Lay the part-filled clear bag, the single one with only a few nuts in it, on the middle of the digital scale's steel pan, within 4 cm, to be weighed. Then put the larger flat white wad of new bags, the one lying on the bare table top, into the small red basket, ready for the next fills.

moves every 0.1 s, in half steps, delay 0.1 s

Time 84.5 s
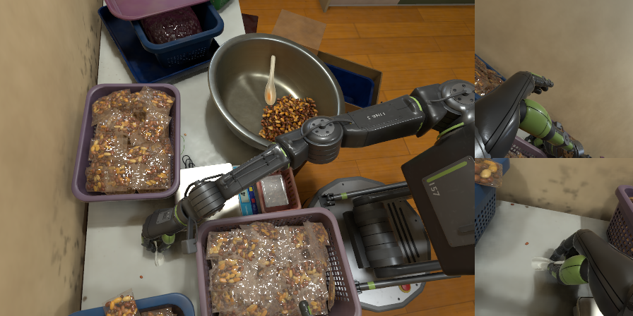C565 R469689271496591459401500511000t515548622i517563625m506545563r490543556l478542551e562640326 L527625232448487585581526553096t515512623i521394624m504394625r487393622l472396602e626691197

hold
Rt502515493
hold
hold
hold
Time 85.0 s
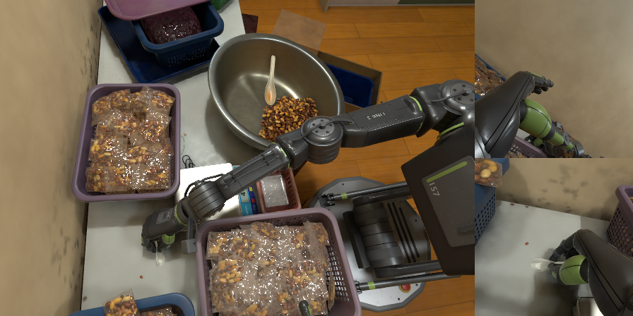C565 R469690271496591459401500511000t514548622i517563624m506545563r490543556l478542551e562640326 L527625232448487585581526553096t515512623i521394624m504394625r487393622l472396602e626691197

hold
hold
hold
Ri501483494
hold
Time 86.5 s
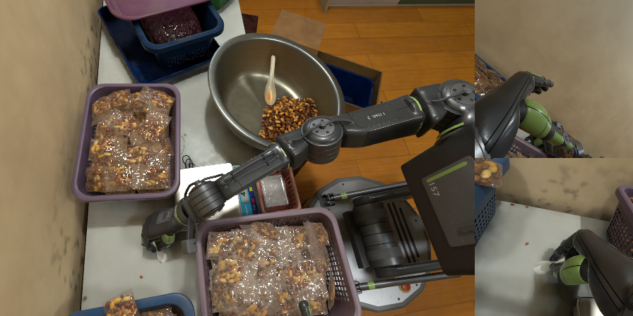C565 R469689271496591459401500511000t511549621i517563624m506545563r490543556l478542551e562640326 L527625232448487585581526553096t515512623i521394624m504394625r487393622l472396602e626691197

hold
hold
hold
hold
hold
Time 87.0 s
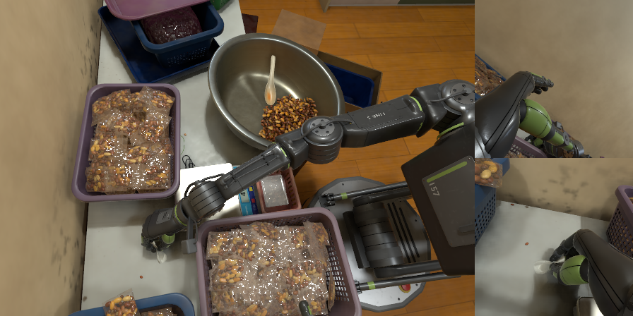C565 R469689271496591459401500511000t511549621i517563625m506545563r490543556l478542551e562640326 L527625232448487585581526553096t515512623i521394624m504394625r487393622l472396602e626691197

R502498502
R502494502e502500502 L502500502e506494499
R502488502e502492500 Le510488499
R502482500t505511496i501486496e500484500 Le514484497
R502476500t504505499i500492498e500478500 Le516480497
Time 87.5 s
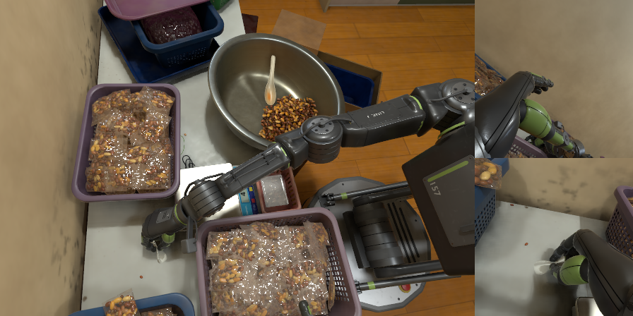C565 R469688271496591459401500511000t511549621i516563625m506545563r490543556l478542551e562638326 L527625232448487585581526553096t515512623i521394624m504394625r487393622l472396602e628689197

R502468500t504503500i500495499e500472500 Le518476496
R502464502t505504499i501494498e500468498 Le521470494
R502462502e500464498 Le523466490
R502460500i500494498e500460498 Le523460488
R502456500e500460500 Le523458486
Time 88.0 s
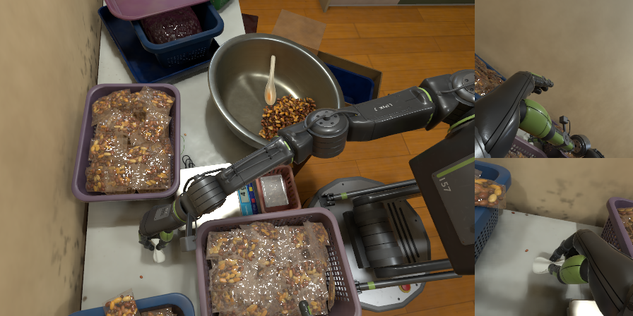C565 R469680271496591459401500511000t513547623i517563625m506545563r490543556l478542551e562629326 L527625232448487585581526553096t515512623i521394624m504394625r487393622l472396602e634681195

R502452502t503506498e500458500 Le522454482
R502454502e500458500 Le522450478
R502454502e500458500 Le519444472
R502454502e500458500 Le515436463
R502456502e500458500 L502498504e510424451
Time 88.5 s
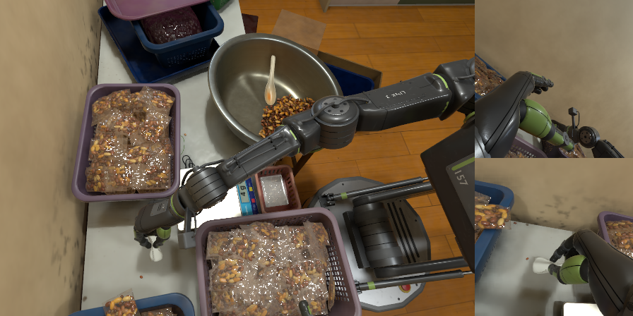C565 R469668271496591459401500511000t512547623i516563625m506545563r490543556l478542551e562618326 L527625232448487585581526553096t515512623i521394624m504394625r487393622l472396602e639666188

R502458502e500460498 Le503408438
R502462502e502462496 L502496500e498400438
R502466502e502464496 L500498498e494414455
R502470500e500470496 Le494442477
R502474500e500478498 Le497464490
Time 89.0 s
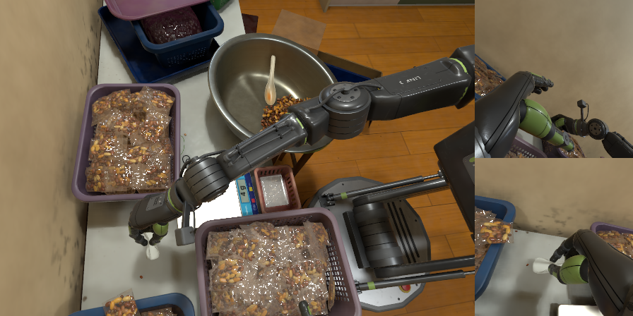C565 R469658271496591459401500511000t512547623i516563625m506545563r490543556l478542551e562608326 L527625232448487584580526554096t515512623i521394624m504394625r487393622l472396602e640645176

R502480502e500484498 Le499476494
R502486502e502488498
R502490502e502494498 L502494502
Re502498498
L502496502
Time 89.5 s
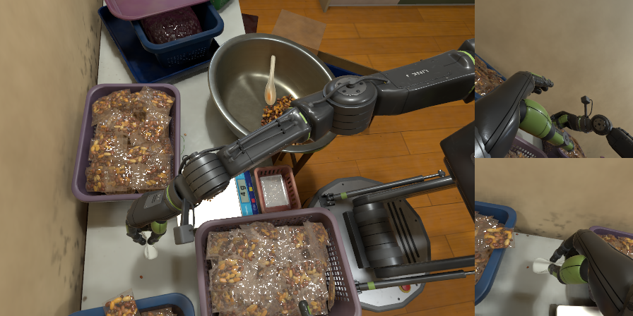C565 R469655271496591459401500511000t513547623i516563624m506545563r490543556l478542551e562605326 L527625232448487584581526553096t515512623i521394624m504394625r487393622l472396602e639641175

hold
hold
hold
hold
R502494502
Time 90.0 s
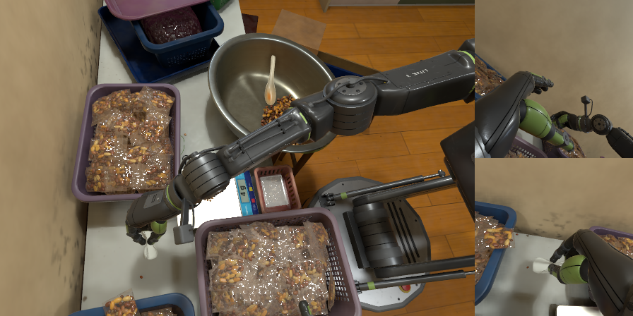C565 R469655271496591459401500511000t513547623i516563624m506545563r490543556l478542551e562605326 L527625232448487585581526553096t515512623i521394624m504394625r487393622l472396602e639641175

R504474502493500505500
R506452505487500511500
R521452516485498513500t503507498i501493498
R538460521483496513500t503506498i501494498e498514608
R552470527483496513500t503508497i501492498
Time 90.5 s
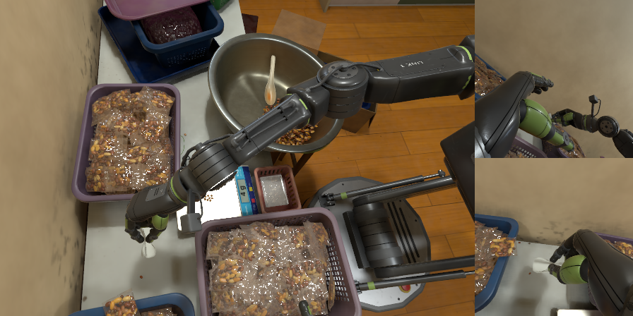C565 R471646273489587452401494511000t513547623i516563625m506545563r490543556l478542551e561608345 L527625232448487585581526553096t515512623i521394624m504394625r487393622l472396602e639641175

R569488534483498513500t503510496i501489497
R586506544485498511500t504512495i502487496
R596514549485496511500t504514494i502485495
R594514549485496511500t504516493i502483494
R594516547487496509500t504517493i502482494e560538590
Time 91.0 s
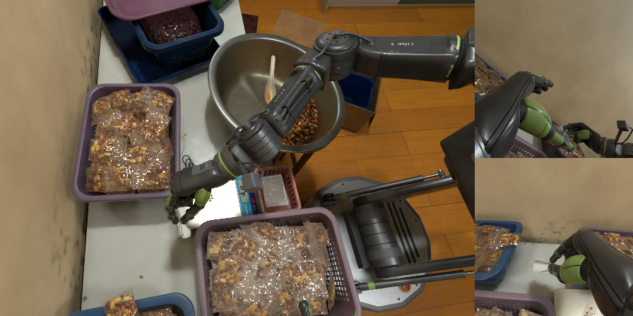C565 R491646283480578440402483511000t513548623i516564625m506545563r490543556l478542551e571619374 L527625232448487585581526553096t515512623i521394624m504394625r487393622l472396602e639641174

R592516544491496507500i503482494e559526580
R587520542504494502500e546508564
R579524537518494496500e530492547
R570526530529494493500i503481493e513480529
R562524526533492489500
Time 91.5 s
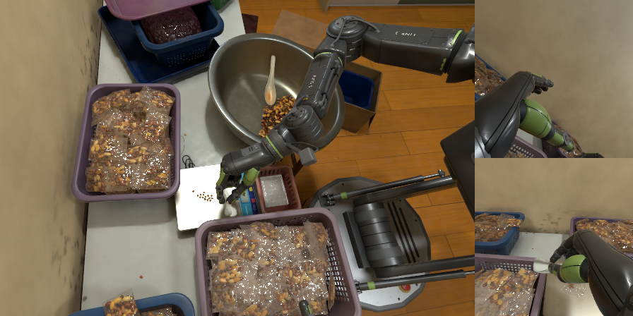C565 R514651294481579442402481506000t513548623i515564625m506545563r490543556l478542551e582621390 L527625232448487585581526553096t515512623i521394624m504394625r487393622l472396602e639641175

R558524525535492489500
R556524525535492489500
R556524525535492489500
R558524525535494489500
R558524523535494489500
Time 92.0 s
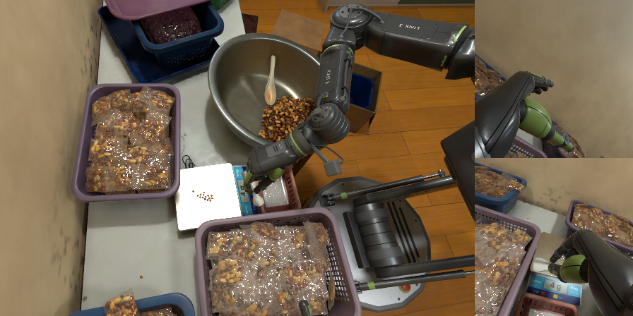C565 R530659302492595469401490495000t513548623i515564625m506545563r490543556l478542551e581616392 L527625232448487585581526553096t515512623i521394624m504394625r487393622l472396602e639641175

R556524521533492491500
R550522521531494491500
R543518518525496492500t504514494i503484495e489494489
R533514513519496494500t504516493i503482494
R523508508512496495500t504514494i503484495
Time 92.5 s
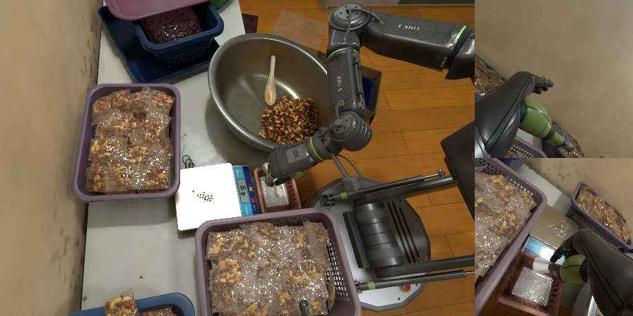C565 R543665309500600495401499489000t513548623i516564625m506545563r490543556l478542551e579616390 L527625232448487585581526553096t515512623i521394624m504394625r487393622l472396602e639641175

R512504503506498499500t503508497i501490497
R504500502502500500500t503505498i501493498
hold
hold
hold
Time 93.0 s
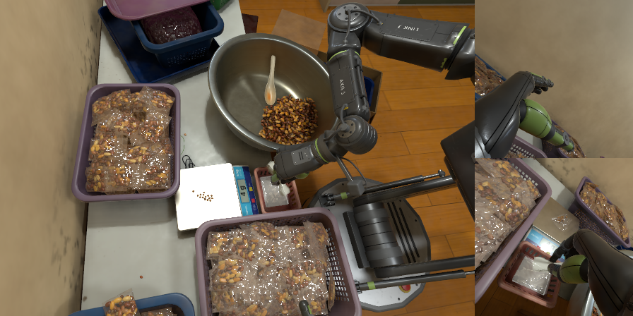C565 R546666310501600500401501488000t513547623i516564625m506545563r490543556l478542551e579616390 L527625232448487585581526553096t515512623i521394624m504394625r487393622l472396602e639641175

hold
R500498498
hold
hold
R500500500
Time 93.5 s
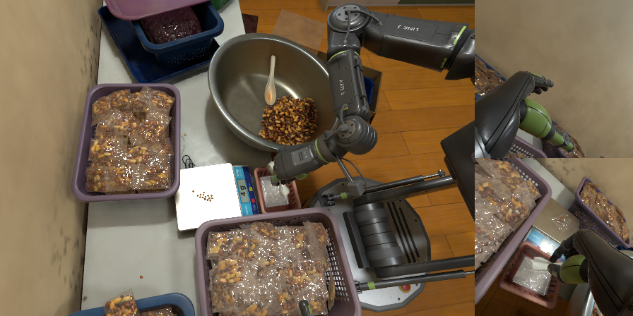C565 R546666310501600500401501488000t514547623i516564625m506545563r490543556l478542551e579616389 L527625232448487585581526553096t515512623i521394624m504394625r487393622l472396602e639641175

R502510502
R504522502
R506536503500498498500
R506544503
R504542502
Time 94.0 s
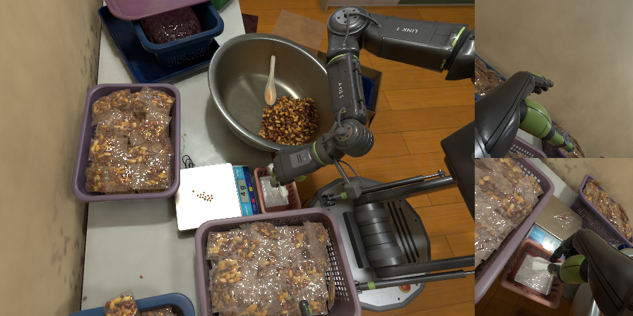C565 R546672310502600500401502487000t514547623i516564625m506545563r490543556l478542551e581619389 L527625232448487585581526553096t515512623i521394624m504394625r487393622l472396602e639641175

R502534502
R502526500
R500518500
hold
hold
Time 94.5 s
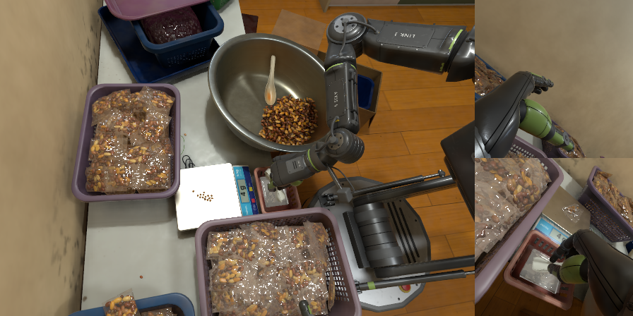C565 R546680310502600500401502487000t514547623i516564625m506545563r490543556l478542551e582622389 L527625232448487585581526553096t515512623i521394624m504394625r487393622l472396602e639641175

R502498500
hold
hold
Rt502497500i500499499m500500503r500499502l500499501
Rt501479502i499509500m500499506r500498507l501499503
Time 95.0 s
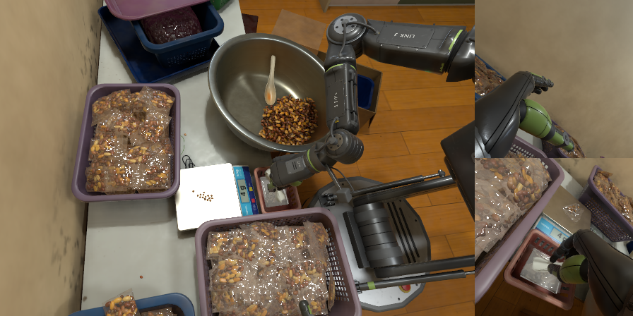C565 R546680310502600500401502487000t514547623i516564625m506545563r490543556l478542551e582622389 L527625232448487585581526553096t515512623i521394624m504394625r487393622l472396602e639641175

Rt502471502i499516501m500499509r500498506l501498507
Rt500470500i499516501m500499505l500499505
Rt500482499m500500506r500500502l500499503
Rt500492499i500503500r500500502l500500502
Rt500498500r500500502
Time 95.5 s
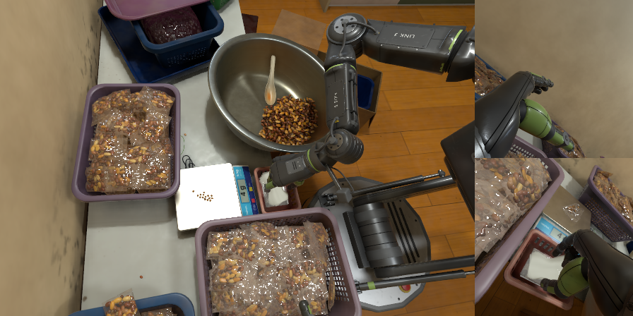C565 R546680310502600500401502487033t515514624i515580625m506543573r490541563l478539557e582622389 L527625232448487585581526553096t515512623i521394624m504394625r487393622l472396602e639641175

Rr500500502l500500502
Rr500500502
R500494500
R500474500l501500501e492484501
R500446500e488472503
R502418502e487462507
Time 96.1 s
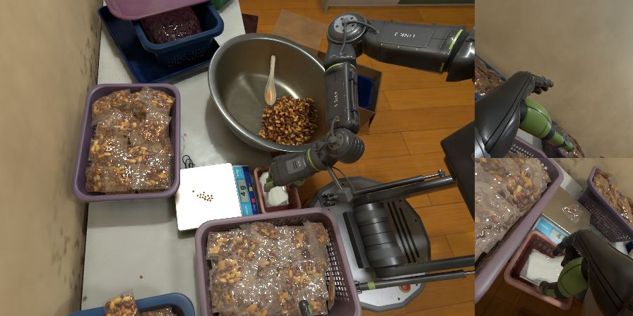C565 R546677310502600500401502487034t515513624i515580625m506544574r490541566l479539559e581619389 L527625232448487585581526553096t515512623i521394624m504394625r487393622l472396602e639641175

R502400502496500502500e491458511
R502406502485500507500e507464529
R502422504473500512500e528472545
R503436506467502513500
R503444506465502515500
